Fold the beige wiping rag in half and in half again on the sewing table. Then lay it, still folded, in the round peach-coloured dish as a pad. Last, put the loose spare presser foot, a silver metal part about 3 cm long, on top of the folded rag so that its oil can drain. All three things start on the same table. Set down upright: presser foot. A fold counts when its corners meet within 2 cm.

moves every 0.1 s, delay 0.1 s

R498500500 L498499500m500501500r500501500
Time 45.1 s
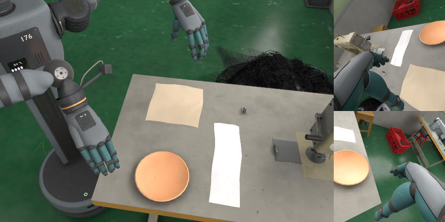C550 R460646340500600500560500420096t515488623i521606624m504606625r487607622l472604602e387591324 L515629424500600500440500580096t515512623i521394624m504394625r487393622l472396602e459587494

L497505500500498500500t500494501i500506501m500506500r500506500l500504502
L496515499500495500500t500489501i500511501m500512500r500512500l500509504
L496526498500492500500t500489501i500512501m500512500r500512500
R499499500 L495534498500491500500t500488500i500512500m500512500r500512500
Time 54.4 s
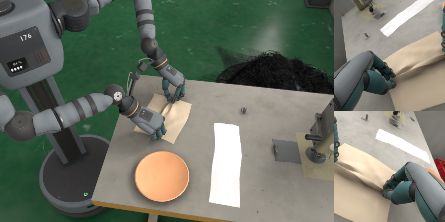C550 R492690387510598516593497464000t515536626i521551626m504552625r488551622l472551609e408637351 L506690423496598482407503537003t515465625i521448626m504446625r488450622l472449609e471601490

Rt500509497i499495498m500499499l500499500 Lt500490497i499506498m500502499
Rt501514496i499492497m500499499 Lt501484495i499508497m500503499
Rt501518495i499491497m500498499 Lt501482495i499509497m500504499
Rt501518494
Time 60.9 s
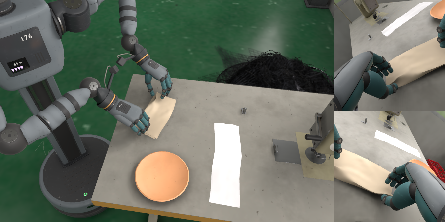C550 R477687392520597511590487459028t515525624i521568625m504568625r488568622l472571609e400642345 L492687428506597478408514536028t515474625i521432626m504432625r488431622l472429609e458601498

R494496502 L493496502
R494491502501499501500 L493491502501501501500
R495485501501499504500 L496486503502501504500
R502479498502499506500 L504481500503501506500
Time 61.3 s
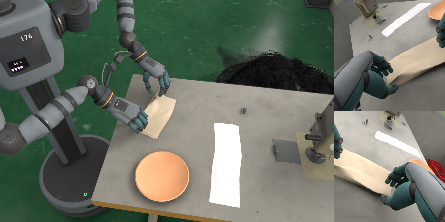C550 R474685393518598512591488459028t515525624i521568625m504568625r488568622l472571609e400642344 L490685429504598479408512537028t515474625i521432626m504432625r488431622l472429609e456599499

R508475494503499507500 L510477496503502507500t500502500i500498500m500497500r500498500l500498500
R500476484501502505500 L508482493502507504500t500508500i500493500m500492500r500492500l500492500
R488480474499505502500e494482481 L505489493501512500500l500493500
R479482467499506502500e486480474 L503493493501515498500
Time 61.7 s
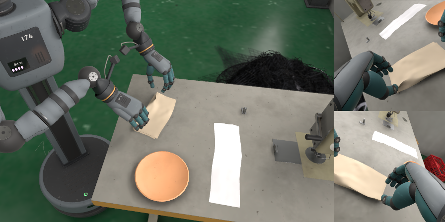C550 R475675387510598514590497458028t515525624i521568625m504568625r488568622l472571609e402635342 L493677427495598483411503545036t515478625i521428626m504427625r488427622l472425610e458587495

R475483464499506502500e480483473 L502495492501516497500
R473485464499506502500 L501497492501517498500
R471487464498506502500 L500497491501518498500
R470489464498506502500 L499498491501517498500
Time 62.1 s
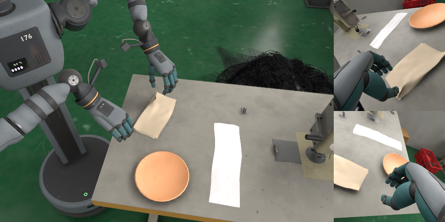C550 R464668372509599512586498449028t515525624i521568625m504568625r488568622l472571609e394628330 L494675424494599486425505566043t515482625i521425626m504424625r488424622l472422609e461583491

R470490464499506502500 L498498491502517498500
R469491465499506502500 L496498491502518498500
R468491465498506502500 L496499491501517498500
R467493466498506502500 L496500491501517498500
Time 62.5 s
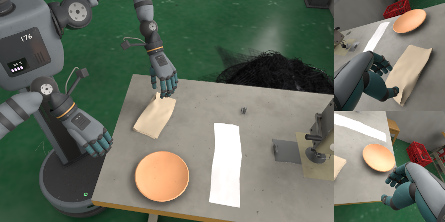C550 R451664355507599509581499441028t515525624i521568625m504568625r488568622l472571609e379623321 L494675420493599490446505584043t515482625i521425626m504424625r488423622l472422609e466579486

R467493466498506502500e461497490 L495500491501518498500
R467494466498506502500e459496492 L495500492501517498500
R466495467499506502500 L495500492501517498500
R466495467499506502500 L495501492501518498500
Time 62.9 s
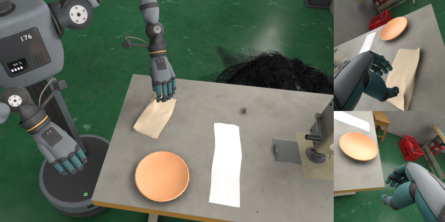C550 R436661340505600505575500434028t515525624i521568625m504568625r488568622l472571609e361621316 L492675416494600494470504595043t515482625i521425626m504424625r488423622l472422609e471578481

R466495467498506502500e460496502 L495501492501518497500
R466495467498506502500 L494502492502517497500
R467496469499506502500 L494503492502517498500
R471497473499506502500 L495503493501517498500
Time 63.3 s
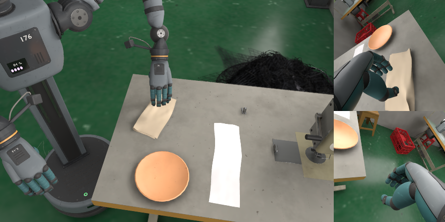C550 R422659325503600503569500427028t515525624i521568625m504568625r488568622l472571609e342618316 L490676412497600498497502600043t515482625i521425626m504424625r488423622l472422609e476577476

R477498479498506502500 L495503494501517498500
R484499485498506502500 L495505494501517498500
R490499491499506502500 L496507495501517498500
R494499496499504501500 L497507496501516499500
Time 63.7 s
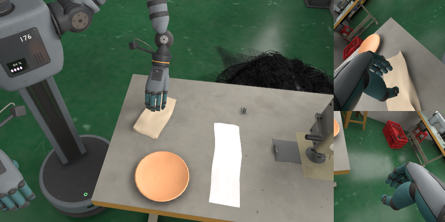C550 R413658316501600501562500421028t515525624i521568625m504568625r488568622l472571609e332616319 L489678409499600500524500597043t515482625i521425626m504424625r488423622l472422609e480579470

L497507498501513499500
L498504500501507499500
hold
hold
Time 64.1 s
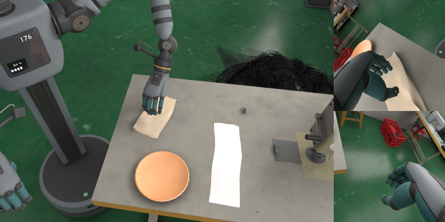C550 R412658316500600500560500420028t515525624i521568625m504568625r488568622l472571609e331616319 L488681408501600502539498592043t515482625i521425626m504424625r488423622l472422609e484581467

hold
hold
hold
R500501500
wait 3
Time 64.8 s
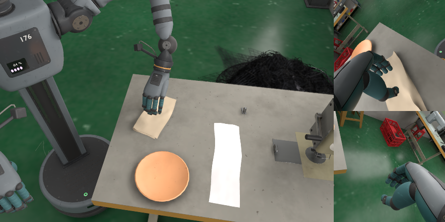C550 R412658316500600500560500420028t515525624i521568625m504568625r488568622l472571609e331616319 L488680408501600502539498592043t515482625i521425626m504424625r488423622l472422609e484581467

L497508497500502500500
L496517495
L498519497
L499516500
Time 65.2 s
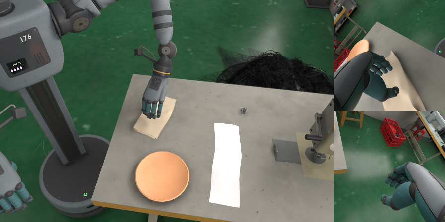C550 R412658316500600500560500420028t515525624i521568625m504568625r488568622l472571609e331616319 L487685407500600502541498591043t515482625i521425626m504424625r488423622l472422609e486585465

L499512501499500499500
L499508500
L499504500
hold
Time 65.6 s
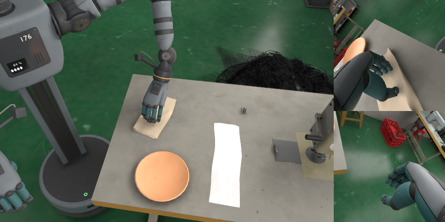C550 R412658316500600500560500420028t515525624i521568625m504568625r488568622l472571609e331616319 L487690406501600501541499591042t515482625i521426625m504425625r488423622l472422609e488590465

Li500498500
Lt500495500i500502500m500502500r500503500l500502500
Lt500493500i500504500m500504500r500505500l500504500
Lt500494500r500505500
Lt500495500i500504501m500504501r500505500l500504500
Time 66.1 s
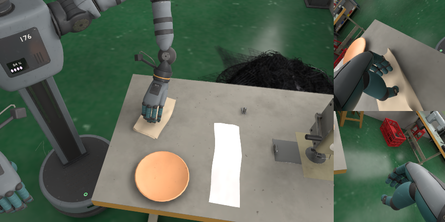C550 R412658316500600500560500420028t515525624i521568625m504568625r488568622l472571609e331616319 L487690406501600501541499591038t515479625i521427625m504426625r488426622l472424609e488590465

Lt500495500i500504501m500504501r500505500l500504500
Lt500495500i500505500m500504500r500505500l500505500
Lt500495500i500507500m500506500r500505500l500505500
Lt500495500i500507500m500506500r500505500l500505500
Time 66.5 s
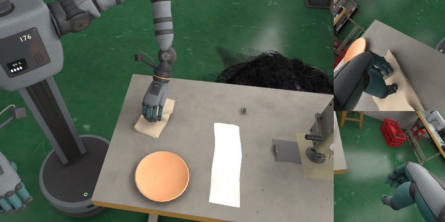C550 R412658315500600500560500420028t515525624i521568625m504568625r488568622l472571609e331616319 L487690406501600501541499591027t515473625i521431626m504431626r488432622l472429609e488590465

Lt500495500i500506500m500505500r500505500l500506500
Lt500495500i500507500m500505500r500505500l500506500
Lt500495500i500507500m500505500r500505500l501506500
Lt500495500i500506500m500505500r500505500l501506500
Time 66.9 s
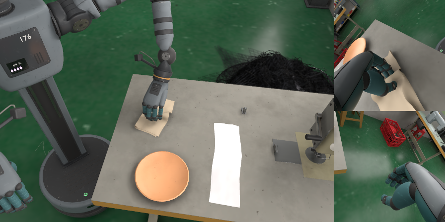C550 R412658316500600500560500420028t515525624i521568625m504568625r488568622l472571609e331616319 L487690406501600501540499591015t515468625i521439626m504437625r488438622l472436609e488590465

Lt500494500i500507500m500506500r500505500l500506500
Lt500494500i500507500m500506500r500505500l500506500
Lt500493500i500508499m500506500r500505500l500506500
Lt499491499i500508498m500506499r500506500l500506500
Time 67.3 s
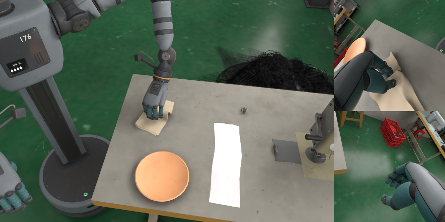C550 R412658315500600500560500420028t515525624i521568625m504568625r488568622l472571609e331616319 L487690406501600501540499591004t516464625i521445627m504444626r488444622l472443610e488590465

Lt500495498i500505498m500507499r500506500l500506500
Lm500507499r500506500
Lt500494498m500504499
Lt500488497i499505499m500501499
